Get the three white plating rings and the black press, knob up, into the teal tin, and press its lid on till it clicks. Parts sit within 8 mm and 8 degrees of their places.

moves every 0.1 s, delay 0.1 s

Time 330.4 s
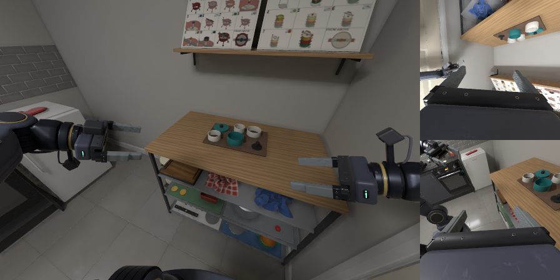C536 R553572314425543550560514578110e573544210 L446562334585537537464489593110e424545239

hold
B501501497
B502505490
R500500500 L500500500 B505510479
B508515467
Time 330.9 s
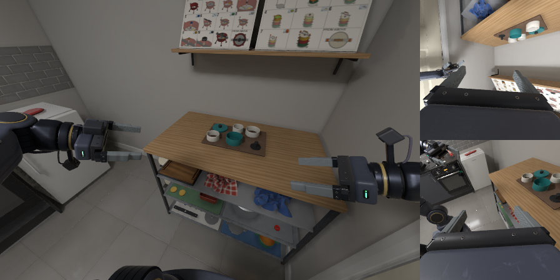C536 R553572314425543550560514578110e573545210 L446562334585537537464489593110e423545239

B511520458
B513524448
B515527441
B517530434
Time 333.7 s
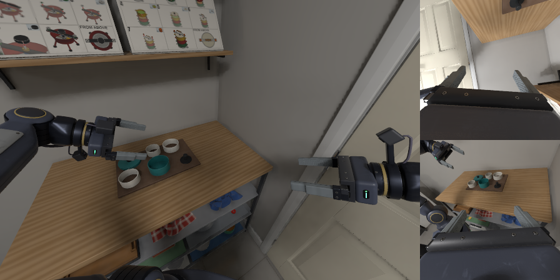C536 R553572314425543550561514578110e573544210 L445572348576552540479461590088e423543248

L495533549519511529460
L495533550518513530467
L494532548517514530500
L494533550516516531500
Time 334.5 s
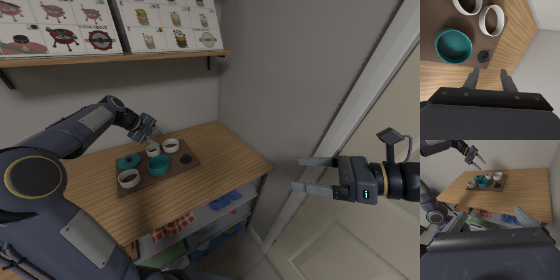C536 R553572314425543550561514578110e573545210 L440600389534585541564447556048e429543285

L493531549506522530500
L493530548504523530500
L494530547503523529500
L494526542501520526500
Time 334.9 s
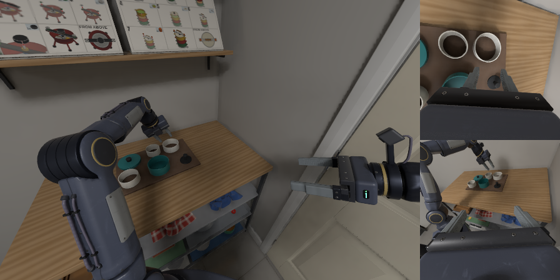C536 R553572314425543550561514578110e573544209 L438613410510592537594479527048e436551307

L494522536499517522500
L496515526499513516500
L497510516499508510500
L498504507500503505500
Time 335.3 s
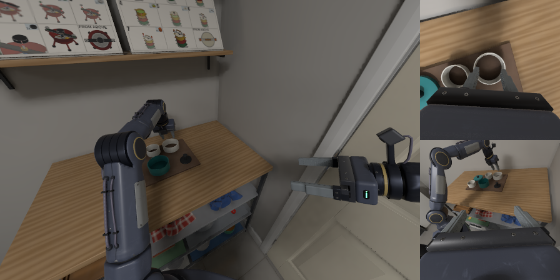C536 R553572314425543550561514578110e573545209 L437619419497594535599498511048e442560320

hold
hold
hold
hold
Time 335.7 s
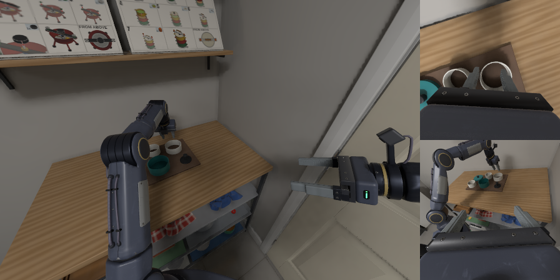C536 R553572314425543550560514578110e573545209 L436619420496594535599500511048e442561321

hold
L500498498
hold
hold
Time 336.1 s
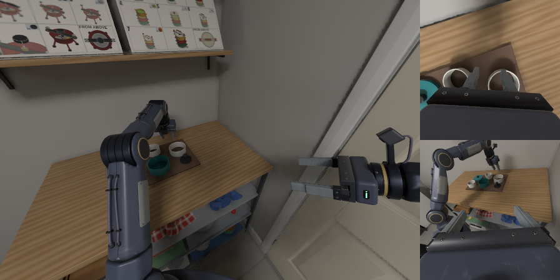C536 R553572314425543550560514578110e573545209 L436619420496594535599500511048e442561321

hold
L507500494500502500500
L515502489499503500500
L523503484499504500500
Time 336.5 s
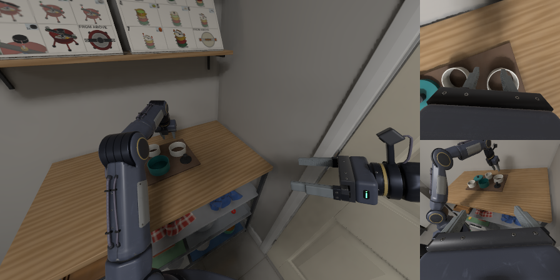C536 R553572314425543550560514578110e573545209 L441620417497594534600500508048e443559319

L526504481499505500500
L523503483499504500500
L516502488500503500500
L508501494
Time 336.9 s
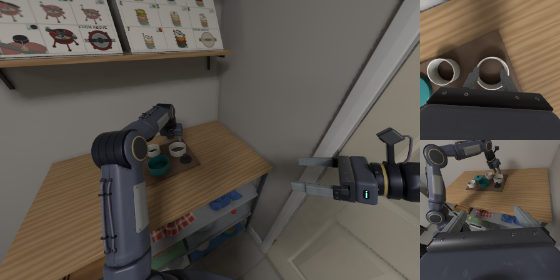C536 R553572314425543550560514578110e573545209 L449621412499594534600500503048e445554314

hold
hold
L500506499
L500514499
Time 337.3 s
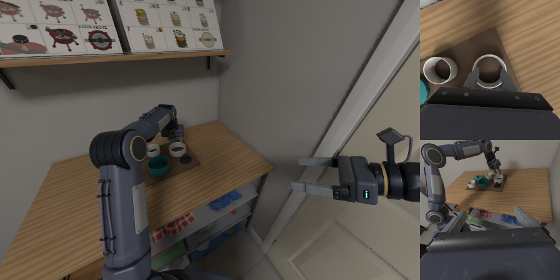C536 R553572314425543550560514578110e573545209 L449622411499594534600500503048e445554314

L500521499
L499522499
L499519499
L500511499500500500529
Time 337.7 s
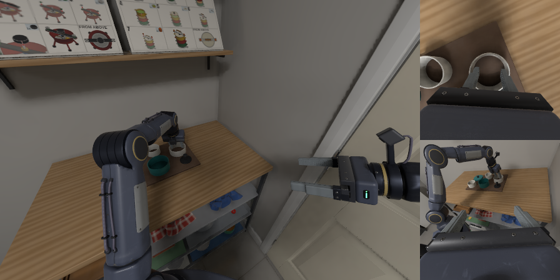C536 R553572314425543550560514578110e573545209 L449631411499594534600500503048e445556316

L500506499
L500502499
hold
hold
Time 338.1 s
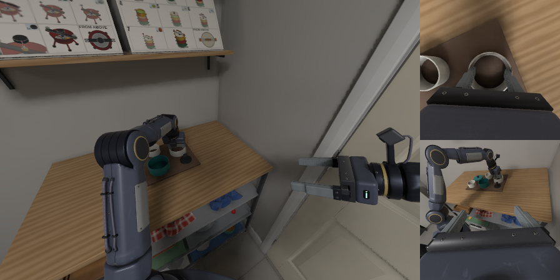C536 R553572314425543550560514578110e573545209 L449633411499594534600500502069e445556316

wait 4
L500498499
L500492499
L500483499500499499500
L499471499500497499500
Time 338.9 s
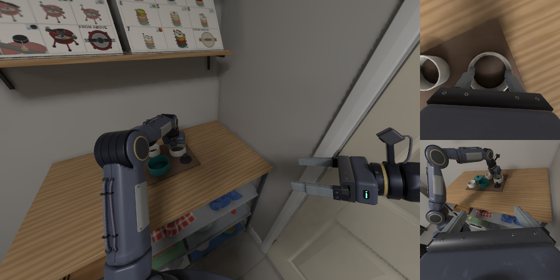C536 R553572314425543550560514578110e573545209 L449631411499594534600500503069e445555315

L498462497500496500500
L493461487500496500500
L488469475500496500500
L481482464500496500500
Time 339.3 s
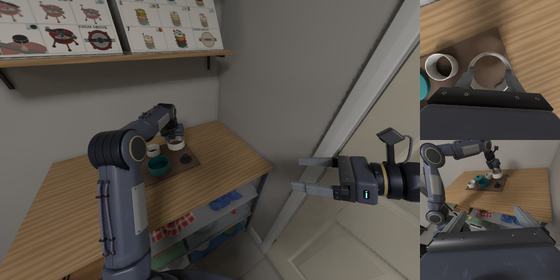C536 R553572314425543550560514578110e573545209 L446615406497594534600500509069e443550308

L478494458500496500500
L476500455500496500500
L478502456500496500500
L481504461500496500500
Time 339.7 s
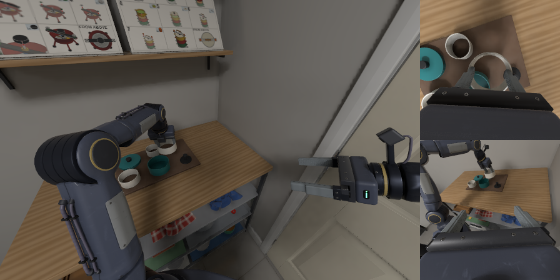C536 R553572314425543550560514578110e573544210 L438614390496594534599500514070e436543292

L484506469
L488505478499498500500
L493503486
hold
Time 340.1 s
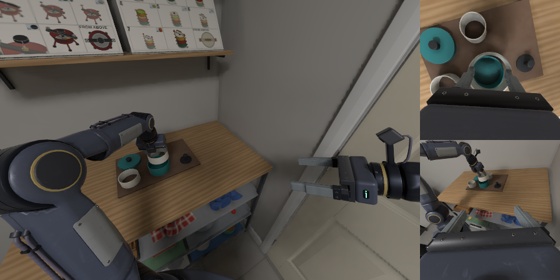C536 R553572314425543550560514578110e573544210 L432617379495594533598499518070e432541283

L499500497
hold
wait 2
L500503500
L499508500
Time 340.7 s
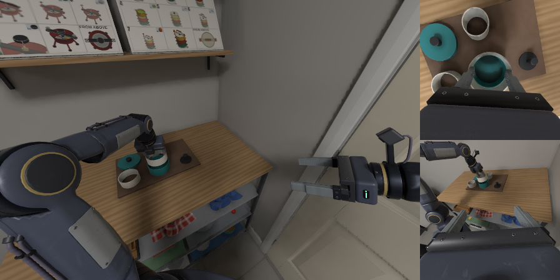C536 R553572314425543550560514578110e573544210 L432617378494594533598500518070e432541283

L499512499
L499513499
L500516499
L500519499
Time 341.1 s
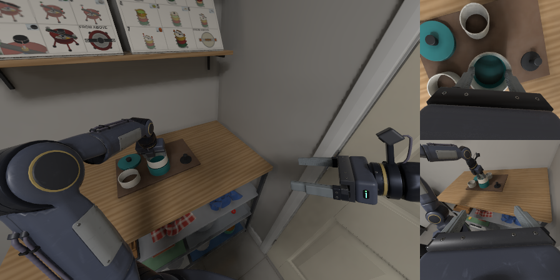C536 R553572314425543550560514578110e573544210 L432623378494594533598500518070e432542285

L500519499
L500516499
L500512499
L500507499500500501490
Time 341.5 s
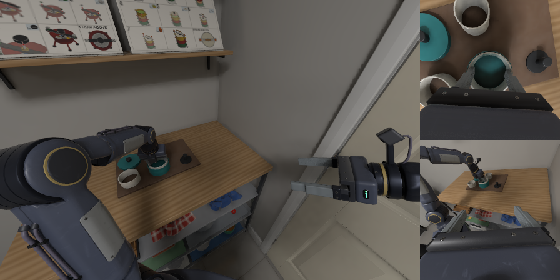C536 R553572314425543550560514578110e573544210 L432631378494594533598500518070e433543288

L500503499501500501490
L500501499501500500490
L499500499500500500490
L500500499500500500496
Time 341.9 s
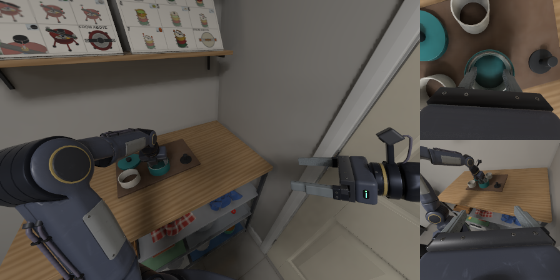C536 R553572314425543550560514578110e573544210 L432632378494594534598500518060e433543288

L500499499
hold
hold
hold
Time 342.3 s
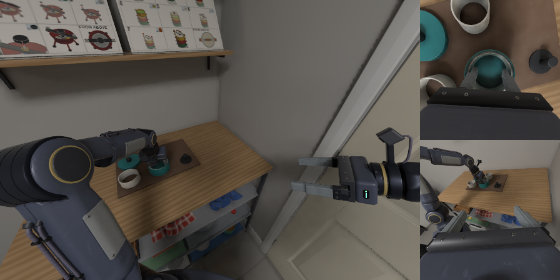C536 R553572314425543550560514578110e573544210 L432632378494594534598500518056e433543288

hold
L500488499499497500482
L497476497499495499500
L485471489499492499500
L471476478498490499500
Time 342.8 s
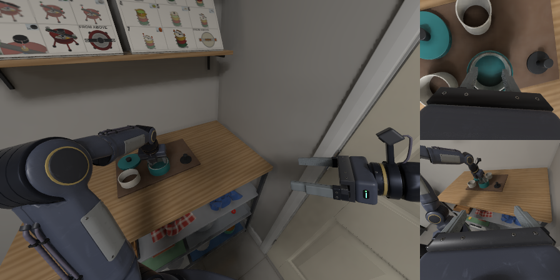C536 R553572314425543550560514578110e573544210 L429625376492594532597500524038e432542284

L459485471498488500500
L454495467498488500500
L457501469498490499500
L462501471498491499500
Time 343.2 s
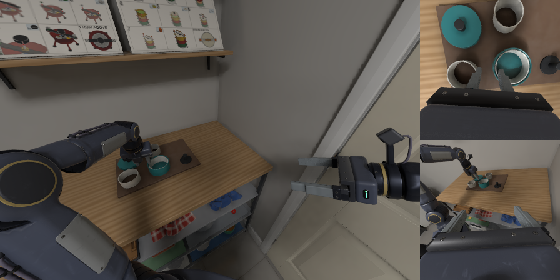C536 R553572314425543550560514578110e573544210 L414621366488595528592500538038e427541274

L473501479499493500500
L482501486499495500500
L490500493
hold
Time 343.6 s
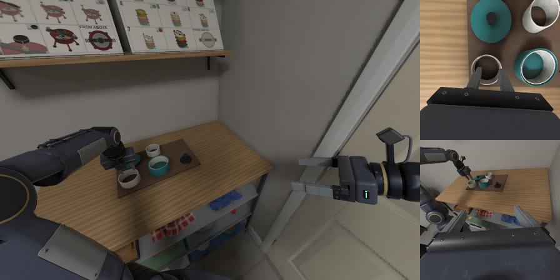C536 R553572314425543550560514578110e573544210 L403622358487596526589500546038e425541270

hold
hold
L500506500
L500514500
L500521499
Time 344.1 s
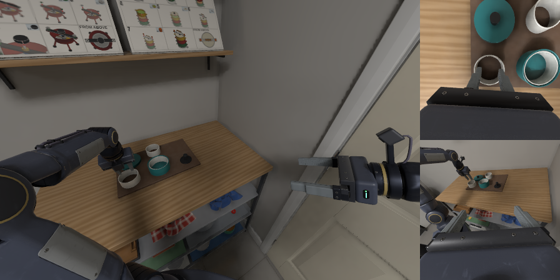C536 R553572314425543550560514578110e573544210 L403623358487596525589500547038e426541271

L500522499
L500518499
L500512499500500500529
L500505500
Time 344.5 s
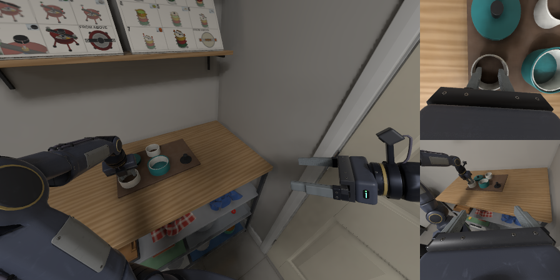C536 R553572314425543550560514578110e573544210 L403632358487596525589500546038e427541275

L500502500
hold
L500500499
hold
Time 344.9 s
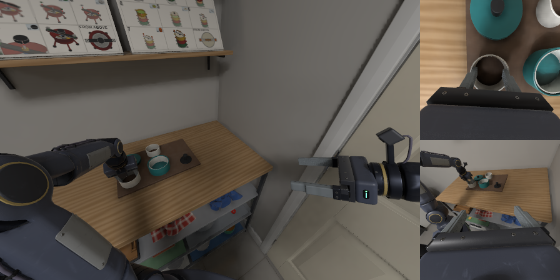C536 R553572314425543550560514578110e573544210 L403633358487596525589500546059e427541275

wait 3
L500499499
L500491499500501500500
L501481499500503500500
L502466501501506500500
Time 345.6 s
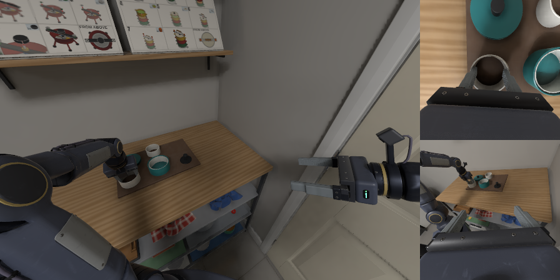C536 R553572314425543550560514578110e573544210 L403629358487596525589500545059e426541273

L506456504500508501500
L519462513500509501500
L534475523500510500500
L544488530500510500500
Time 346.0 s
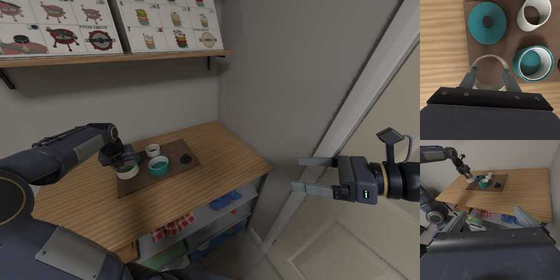C536 R553572314425543550560514578110e573544210 L408616362490596527594500535059e426541272

L546497531500509500500
L542504528500508500500
L534506523500507499500
L525506516500506499500
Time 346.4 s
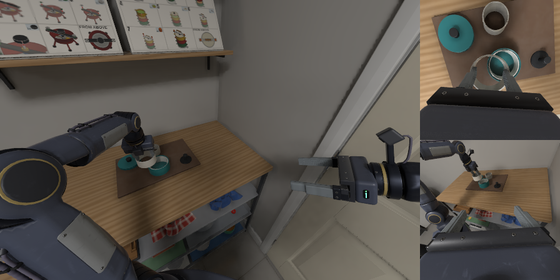C536 R553572314425543550561514578110e573545210 L426615374493596528597501523059e431542283

L515505509501504500500
L507502504
hold
hold
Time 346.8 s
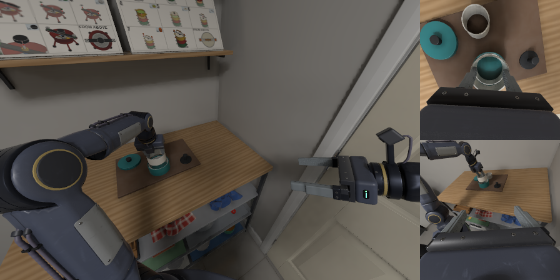C536 R553572314425543550560514578110e573544210 L432617378495596529598500518059e432542285

hold
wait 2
L500503499
L500508499
L500512499
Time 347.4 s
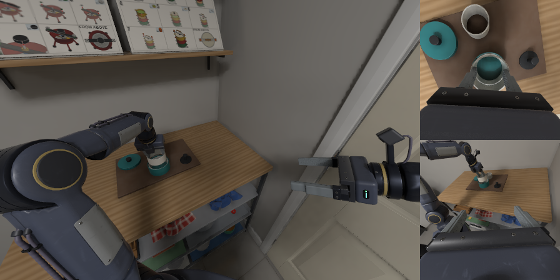C536 R553572314425543550560514578110e573544210 L432618378495596529598500518059e432542286

L500513499
L500516499
L500519499e506501507
L500519499
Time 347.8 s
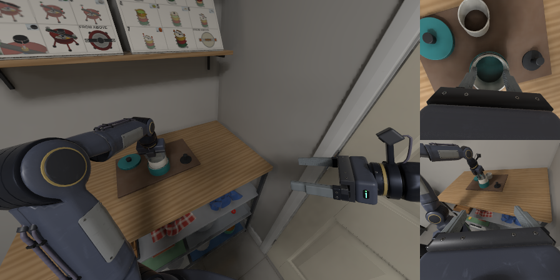C536 R553572314425543550560514578110e573545210 L432624378495596529598500518059e434542288

L500516499500500500503
L499512499
L500507499500500500490
L500504499500500500490
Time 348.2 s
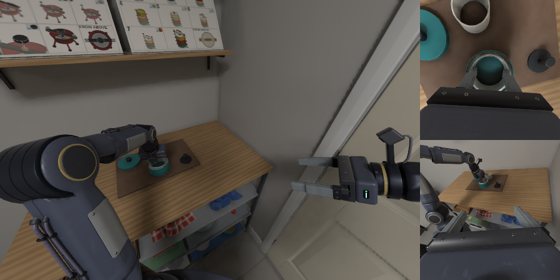C536 R553572314425543550560514578110e573544210 L432631378495596528598500518059e435543290

L500501499500500500490
L500500499500500500497
L500499499
hold
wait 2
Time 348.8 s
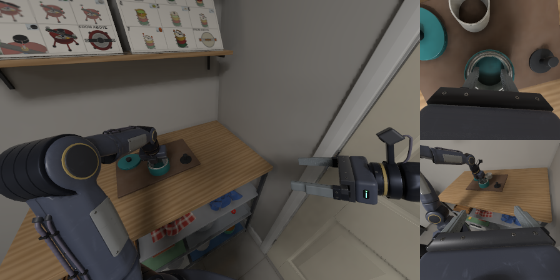C536 R553572314425543550560514578110e573544210 L432632378495596528598500518049e435543290

hold
hold
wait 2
L500487499501499500482
L498476502
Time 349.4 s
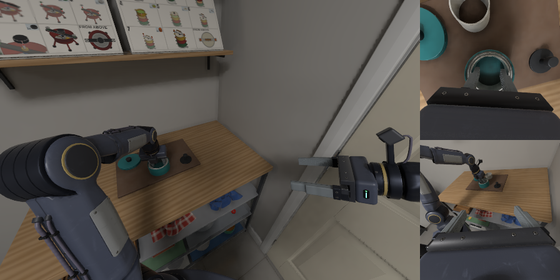C536 R553572314425543550560514578110e573544210 L432631378495596528598500518046e434543289

L490472515501498500500
L482477530502497500500
L475487541502497501500
L472496546502497501500
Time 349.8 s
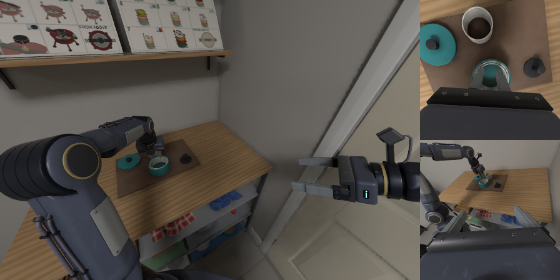C536 R553572314425543550560514578110e573545210 L425621389493595530598500522028e436545296

L473501545502497500500
L476501539502498500500
L482500528502498501500
L488500518
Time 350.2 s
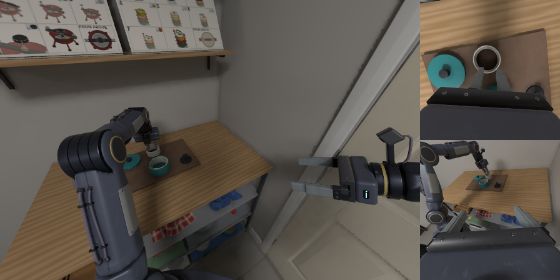C536 R553572314425543550561514578110e573545209 L416621404492595532597500525028e436554311

L494499509
L498499503501500500500
hold
hold
